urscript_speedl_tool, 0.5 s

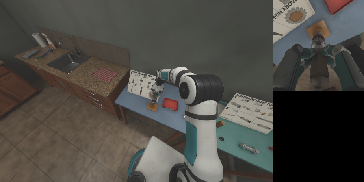R 190 719 523, 0 100 0, -31 0 -95, 24, tips 0 -18 145, 18 -6 145, 14 16 146, -14 16 146, -18 -6 145. Base. Camera 982, 0 79 62, 100 0 0

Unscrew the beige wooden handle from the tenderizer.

speedl(in_tool([-0.001, 0.000, 0.000, 0.01, 0.00, -0.23]), a=5)
rq_move(216)
set_thumb([0.000, -0.002, 0.002])
set_index([0.000, 0.000, 0.000])
set_middle([-0.001, 0.002, -0.001])
set_ring([0.002, 0.000, 0.000])
set_little([0.000, 0.000, 0.000])
set_base([0.000, 0.000, 0.000])
